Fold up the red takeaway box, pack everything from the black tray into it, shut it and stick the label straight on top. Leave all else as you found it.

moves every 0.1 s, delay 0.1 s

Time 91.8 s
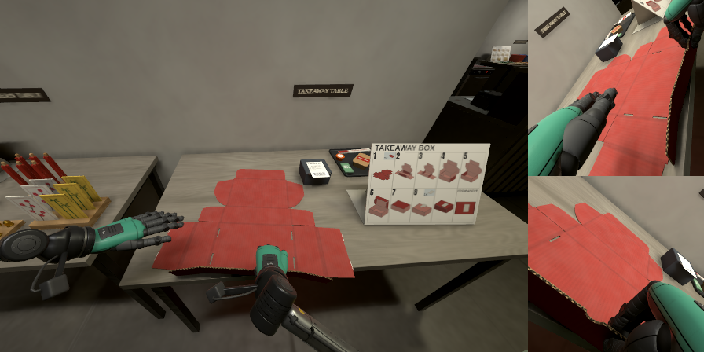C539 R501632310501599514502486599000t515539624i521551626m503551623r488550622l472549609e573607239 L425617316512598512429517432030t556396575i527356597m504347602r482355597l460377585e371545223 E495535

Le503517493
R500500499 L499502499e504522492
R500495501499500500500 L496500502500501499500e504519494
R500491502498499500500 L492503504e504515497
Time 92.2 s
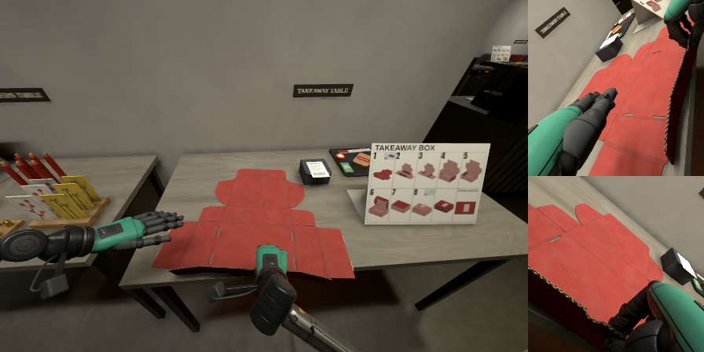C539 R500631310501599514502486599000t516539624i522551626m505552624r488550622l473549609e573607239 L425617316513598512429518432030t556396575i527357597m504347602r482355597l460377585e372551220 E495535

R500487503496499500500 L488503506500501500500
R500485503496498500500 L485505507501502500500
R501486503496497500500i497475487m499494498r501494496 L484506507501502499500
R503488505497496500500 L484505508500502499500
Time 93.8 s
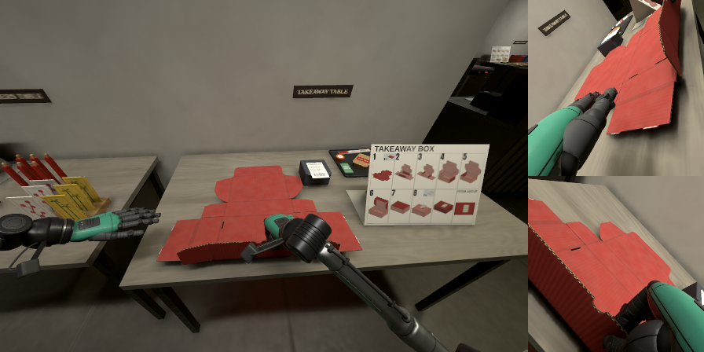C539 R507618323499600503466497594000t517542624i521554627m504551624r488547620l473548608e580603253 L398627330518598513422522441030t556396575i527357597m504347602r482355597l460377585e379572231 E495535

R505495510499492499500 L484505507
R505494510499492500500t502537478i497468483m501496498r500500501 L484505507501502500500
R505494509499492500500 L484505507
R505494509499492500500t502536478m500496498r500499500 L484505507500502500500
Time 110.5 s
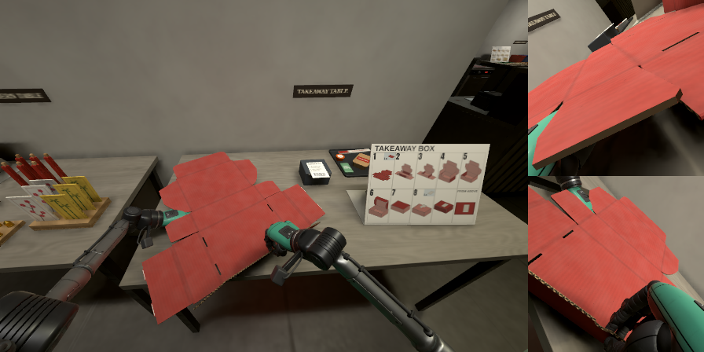C539 R508629324492599511442486580002t515541623i520558626m504559626r488558621l473559609e587602242 L433656362527595517421532447030t556396575i527357597m504347602r482355597l460376585e412587268 E495535

Rt500497500i500504500m500503500r500503500l500504500
Rt500491501i500508500m500507500r500508500l500508500
Rt500484501i500512500m500512500r500513500l500512500
Rt500479501i500516500m500515500r500513501l500513500
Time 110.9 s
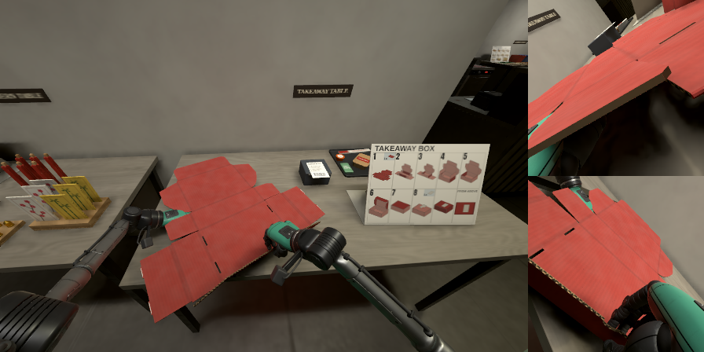C539 R508629324492599511442486580014t515535623i520564626m504564626r488564621l473565609e587602242 L433656362527595517421532447030t556396575i527357597m504347602r482355597l460376585e412587268 E495535

Rt500480501i501516500m500515500r500516501l500515500
Rl499512500
Rt500493500
hold
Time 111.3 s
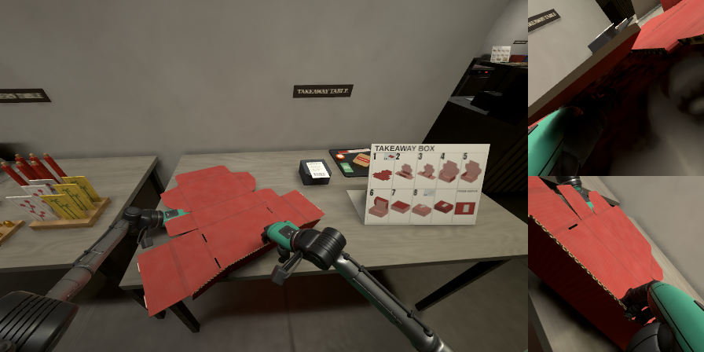C539 R508629324492599511442486580053t515513625i521582626m504581626r488582622l473583610e587602242 L433656362527595517421532447030t556396575i527357597m504347602r482355597l460376585e412587268 E495535

hold
Rt500499500
hold
hold
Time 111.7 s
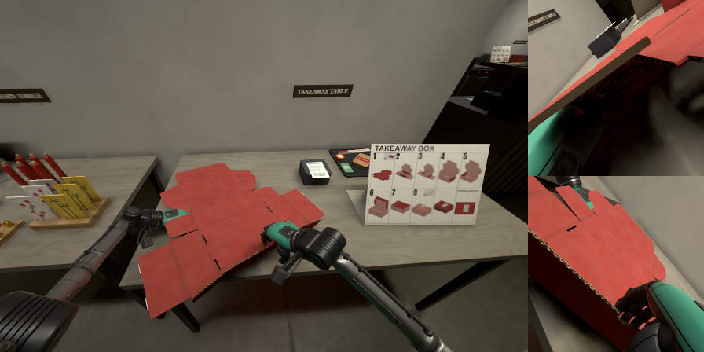C539 R508629324492599511442486580055t515512624i521582626m504581626r488582622l472584610e587602242 L433656362527595517421532447030t556396575i527357597m504347602r482355597l460376585e412587268 E495535

hold
R500496499
R500492499
R500489499
R500486500
R500484500
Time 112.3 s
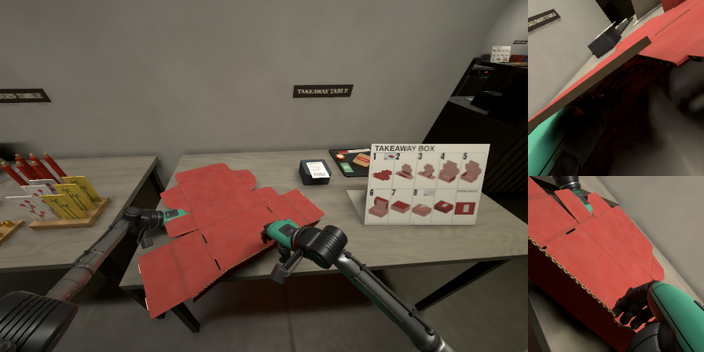C539 R508626324492599511442486580055t515512624i521582626m504581626r488582622l472584610e587602243 L433656362527595517421532447030t556396575i527357597m504347602r482355597l460376585e412587268 E495535

R500485500
R500488500
R500492500
R500495500
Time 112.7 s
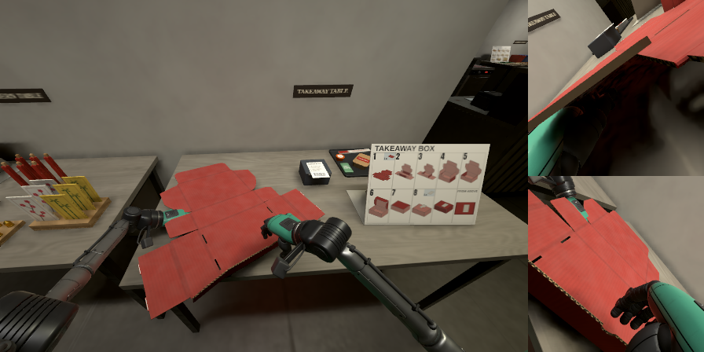C539 R508620324492599511442486580055t515512624i521582626m504581626r488582622l472584610e586602245 L433656362527595517421532447030t556396575i527357597m504347602r482355597l460376585e412587268 E495535

hold
hold
hold
R499492501500501500500
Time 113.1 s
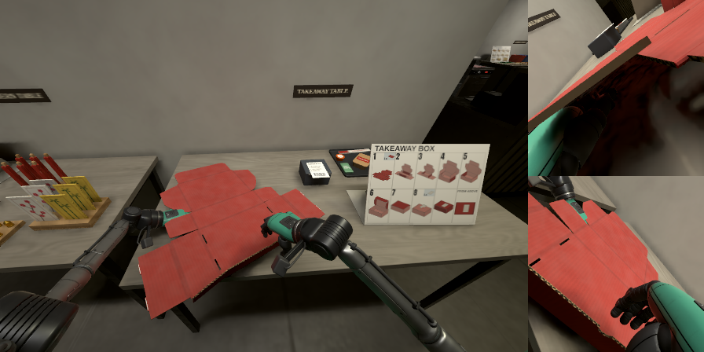C539 R508619324492599511442486580055t515512624i521582626m504581626r488582622l472584610e586602246 L433656362527595517421532447030t556396575i527357597m504347602r482355597l460376585e412587268 E495535

R497485502t500503500i500497500m500497500r500497500l500498500
R493484505500501500500t500505500i500498500m500498500r500496500l500496500
R487487508500501500500t501516498i500492499m500495499r500494500l500494500
R481493511t500504500i500496500m500495500l500498500
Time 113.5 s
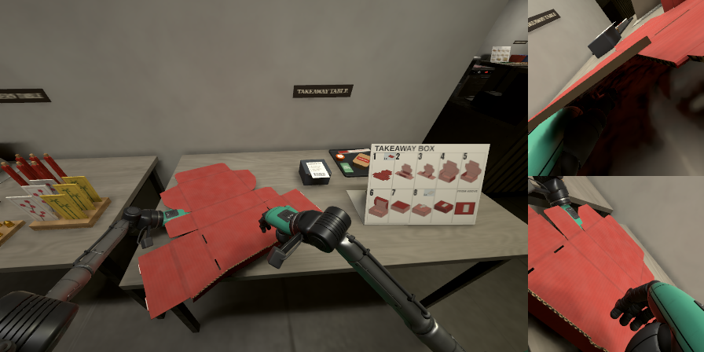C539 R506614325492599511443486581049t515515624i521580626m504579626r488579622l473581610e584602249 L433656362527595517421532447030t556396575i527357597m504347602r482355597l460376585e412587268 E495535

R477498513t500504500i500493500m500492500r500493500l500495500
R475501513t500505501i500490500m500489500r499489500l500490500
R476503512t500510500i500488500m500487500r499487499l500490500
R479510511t500510500i500488500m500488500r500488499l500489500
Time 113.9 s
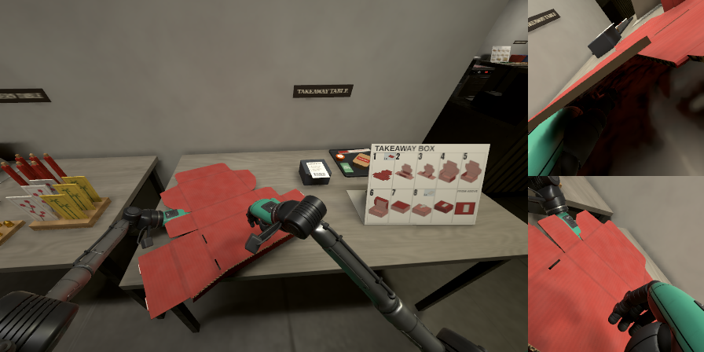C539 R495614332492599511443487581026t515526624i521567625m504567626r487567622l473571610e573603258 L433656362527595517421532447030t556396575i527357597m504347602r482355597l460376585e412587268 E495535

R483519511t500511500i500490500m500494500r500494500l500489500
R486525510t500503500i500494500m500494500r500495500l500494500
R489528508t500503500i500496500r500497500l500495500
R495530504t500504498i500497499m500497499
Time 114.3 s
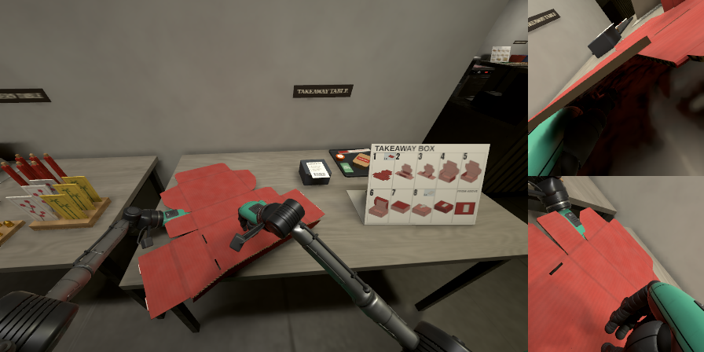C539 R488624336492599511443487581009t515534624i521558626m504558626r487559622l473561610e568604259 L433656362527595517421532447030t556396575i527357597m504347602r482355597l460376585e412587268 E495535

R499530500t501513496i499492497m500497498
R501525499t500501500i500499500m500499500
R500518499t500504499i500498499m500498499
R500512500t501509497i500495498m500497499
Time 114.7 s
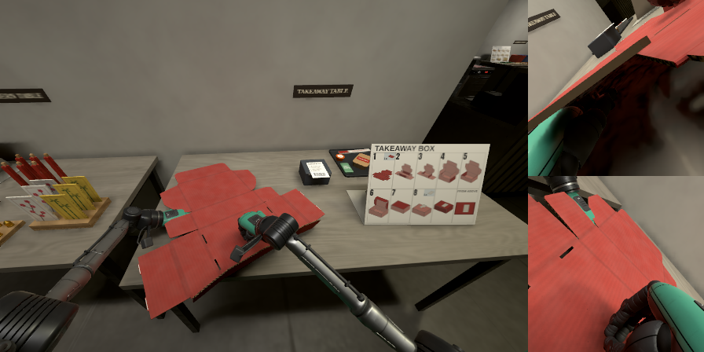C539 R488635336492599511443486581001t515539623i521554625m504556625r487558621l473560610e568605256 L433656362527595517421532447030t556396575i527357597m504347602r482355597l460376585e412587268 E495535

R500510500t499497502i500503501m500501501
R500509500t499495502m500502501
R500509499
R500509499
